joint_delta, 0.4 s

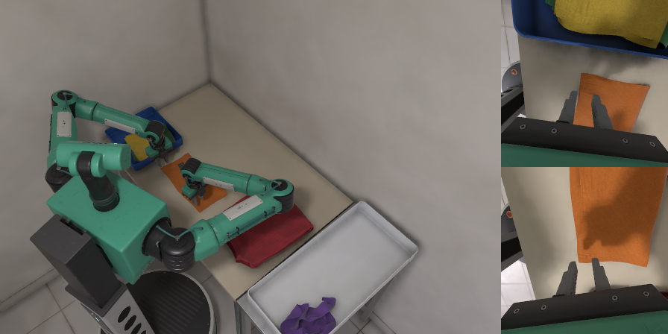R joints 84 25 -101 123 -102 82 18, 404 -36 66, 0 0 -100, 99 -15 0, 26. L joints 90 51 -107 120 -99 75 -40, 482 220 66, 0 0 -100, 94 -34 0, 26. Torso joints 637. Base. Camera -300 -748 1543, 52 33 -79, 53 -85 0

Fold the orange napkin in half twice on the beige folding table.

R507501508504513507501503 L508503507503512510497500 B500500500
